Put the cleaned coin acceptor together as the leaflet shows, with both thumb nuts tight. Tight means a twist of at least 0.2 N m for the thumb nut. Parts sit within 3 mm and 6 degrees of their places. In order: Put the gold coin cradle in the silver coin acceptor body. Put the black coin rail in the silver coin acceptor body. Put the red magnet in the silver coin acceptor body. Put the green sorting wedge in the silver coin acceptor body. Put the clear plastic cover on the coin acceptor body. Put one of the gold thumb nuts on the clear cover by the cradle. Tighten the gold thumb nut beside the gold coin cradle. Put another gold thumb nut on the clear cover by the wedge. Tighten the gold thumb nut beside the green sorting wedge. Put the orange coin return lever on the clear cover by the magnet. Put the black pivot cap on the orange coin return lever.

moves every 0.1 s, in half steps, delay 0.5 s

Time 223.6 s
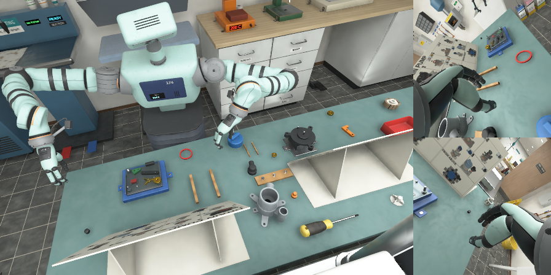C548 R371645350500600500526500403035t512516605i518563605m503563606e316602429 L509651386500600499568501573044t513489604i518432605m503432605e573630456

L590498546503470499500
L588500546503472499500
L589500548503472499500
L592500547501474498500
L592500547501474496500e486524540
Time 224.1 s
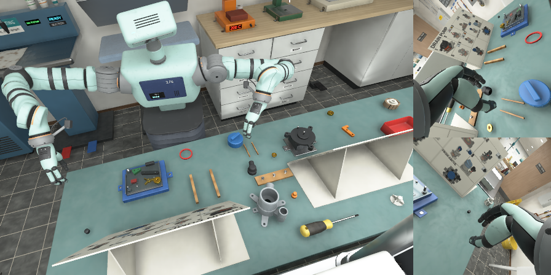C548 R371645350500600500526500403035t512516605i518563605m503563606e316601429 L534651398499600499542501591044t513489604i518432605m503432605e573642479

L589502548503474497500
L589502548503476499500
L590502546500476500500
L590502546501476498500e490514518
L588500546501474498500
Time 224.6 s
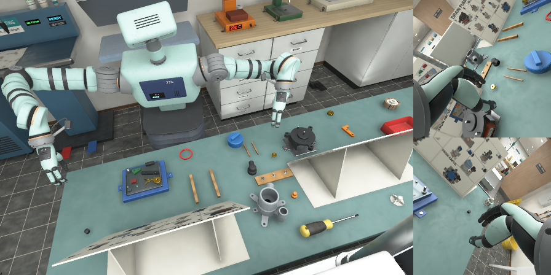C548 R371645350500600500526500403035t512516605i518563605m503563606e316601429 L561652412500600499515501599044t513489604i518432605m503432605e569651494

L587498543501474498500
L585498543501476498500e499502502
L585502543501476498500
L587506541500476500500
L587510541501476498500
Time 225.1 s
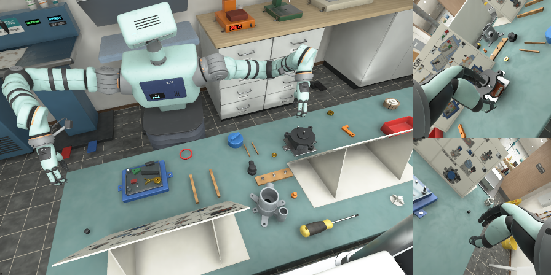C548 R371645350500600500526500403035t512516605i518563605m503563606e316601429 L583653423500600500494500600044t513489604i518432605m503432605e566654501

L586520539501478498500e503510480
L583528536501478498500
L583534536501480498500
L566544530501484498500
L534554518501490496500e491536482
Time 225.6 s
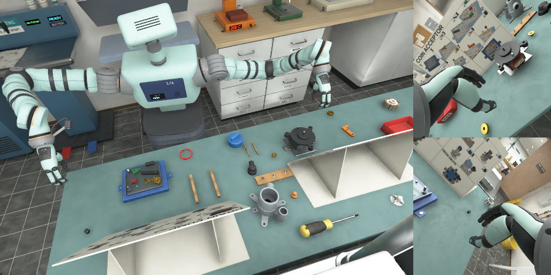C548 R371645350500600500526500403035t512516605i518563605m503563606e316602429 L610655436499600500470500595044t513489604i518432605m503432605e566655501

L510554508
L502540501
L500520500
L500506500
hold
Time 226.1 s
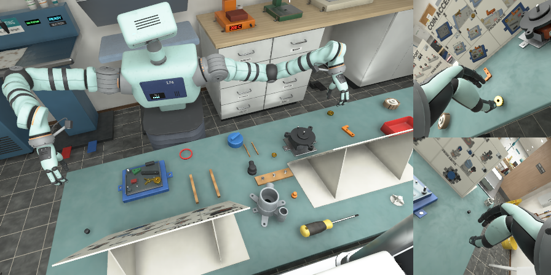C548 R371645350500600500526500403035t512516605i518563605m503563606e316601429 L628664444499600500456499590044t513489604i518432605m503432605e566660496

L497496501
hold
L497500501i500501500
L498506499
L498510499t500497500i500502500
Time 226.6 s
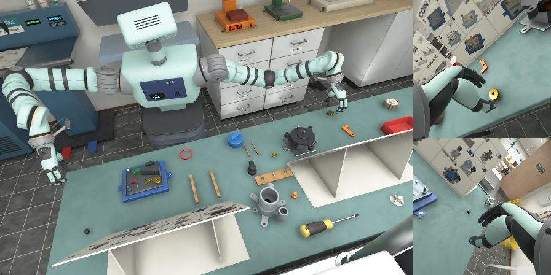C548 R371645350500600500526500403035t512516605i518563605m503563606e316601429 L629673444500600501455499589044t513489604i518432605m503432605e564664495

L498514499t500493500i500504500m500502500
L498516499t500498500i500501500m500501500
L498516499t499501500m500501500
L500512500m500501500
L499508502
L499504502
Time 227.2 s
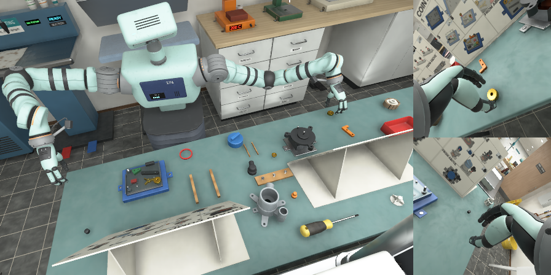C548 R371645350500600500526500403035t512516605i518563605m503563606e316601429 L629675444500600501455499589042t513488604i518434605m503432605e563665494

hold
hold
hold
hold
hold
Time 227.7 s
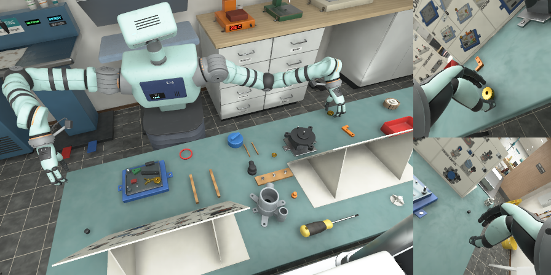C548 R371645350500600500526500403035t512516605i518563605m503563606e316601429 L629679444500600501455499589040t512487604i518434605m503434605e562668494

L496496501
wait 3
L501498504t500497500i500502500
L502500507t501493499i500505499m500502500
Lt500498500i500502500m500501500
Lt500501500m500501500
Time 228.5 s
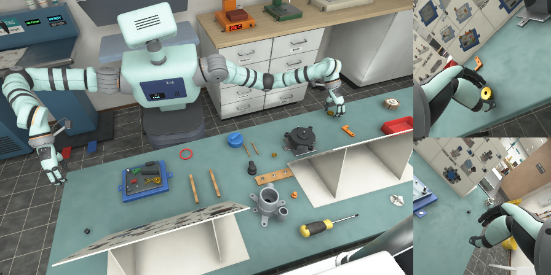C548 R371645350500600500526500403035t512516605i518563605m503563606e316601429 L628679443500600501455499589040t512487604i518434605m503434605e562668494

Lt500499500i500502500m500502500
Lt500496500i500505500m500504500
Li500505500m500504500
Lt500496500i500505500m500504500
Lt500497500i500505500m500504500
Lt500497500i500505500m500504500
Lt500501500i499500500m500504500
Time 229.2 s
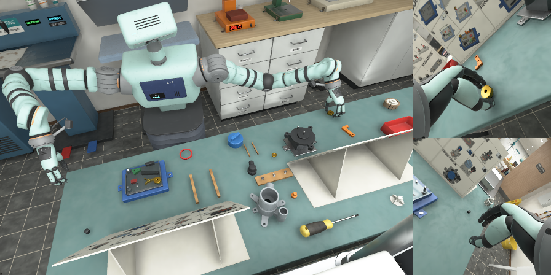C548 R371645350500600500526500403035t512516605i518563605m503563606e316601429 L629680444500600501455499589033t513483604i518438605m503437605e562668494

Lm500504500
Li500499499m500504500
Lm500504500
Lm500504500
Lt500499500i500499500m500499500
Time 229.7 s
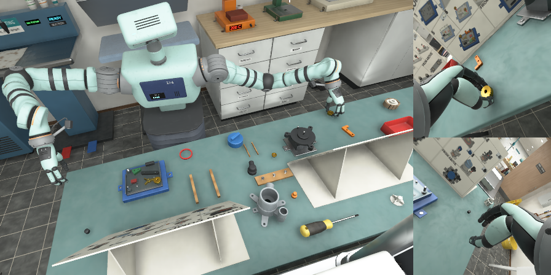C548 R371645350500600500526500403035t512516605i518563605m503563606e316601429 L629680444500600501455499589023t513479604i518444606m503443605e562668494

Lt500494499i500503500m500500499
Lt500491498i500504499m500501499e499506491
Le498518470
Lt501493499i500505499m500503499e497528448
Lt501492499i500506499m500504499e495528435
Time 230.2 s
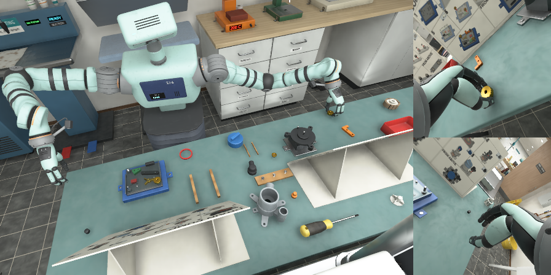C548 R371645350500600500526500403035t512516605i518563605m503563606e316601429 L629680444500600501455499589023t513481604i518443605m503448605e562668494

L498496499500500500500t501490498i499507498e496524428
Lt502488497i499508498e497516435
Lt502487496i499509497m500504498
L499492504t502485495i500510497
L499486504e503494492
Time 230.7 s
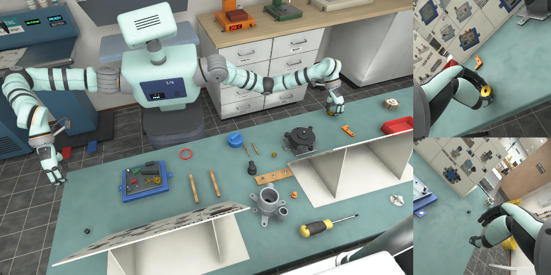C548 R371646350500600500526500403035t512516605i518563605m503563606e316601429 L629680444500600500455500589019t513477604i518444605m503448604e561673485

L499478502t502485496i499512497m501505499
L497464501
L497450501
L494432500t501487497i500510497m500504499
L486422493t501489497i500508498m500503499
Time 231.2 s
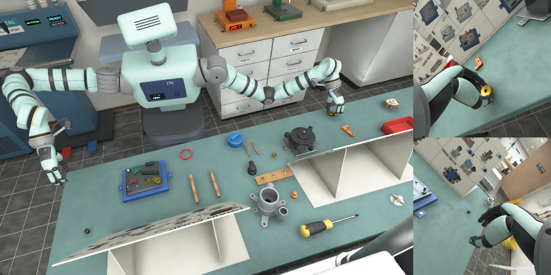C548 R371645350500600500526500403035t512516605i518563605m503563606e316601429 L629679444500600500455500589017t513476604i518445605m503449604e561674476

L462430474e512478508
L439446457t501488497
L426464446t502486496i499510497
L420474444t502485495i499511496m500504498e497504514
L419480446t502484495i499512496
